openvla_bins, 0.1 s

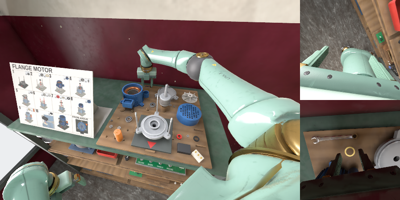R -17 -100 719, 1 63 77, 100 1 -2, 45. L -333 376 439, 0 74 68, 83 -38 41, 110. Base. Head -34 43. Camera 1323, 0 -74 -68

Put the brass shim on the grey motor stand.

128 131 132 128 128 128 104 128 128 128 128 128 128 255 128 128 128 128 128
